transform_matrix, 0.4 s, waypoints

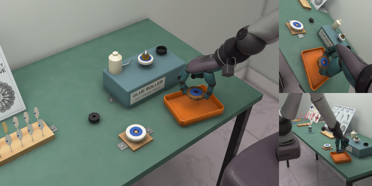R 444 -10 67, 0 0 -100, 82 58 0, 49, tips 15 12 124, 24 76 126, 7 77 125, -10 43 56, -22 42 51. Camera -166 581 791, 63 -41 -66, -51 -86 4
matrix: -0.577 0.817 0.000 0.444 0.817 0.577 -0.002 -0.010 -0.002 -0.001 -1.000 0.067; gripper: 0.049; thumb: 0.015 0.012 0.124; index: 0.024 0.076 0.126; middle: 0.007 0.077 0.125; ring: -0.010 0.043 0.056; little: -0.022 0.042 0.051

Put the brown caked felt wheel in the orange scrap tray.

matrix: -0.586 0.811 -0.001 0.442 0.811 0.586 -0.003 -0.011 -0.001 -0.003 -1.000 0.039; gripper: 0.034; thumb: 0.017 0.031 0.121; index: 0.023 0.067 0.125; middle: 0.006 0.068 0.123; ring: -0.011 0.043 0.056; little: -0.021 0.041 0.051
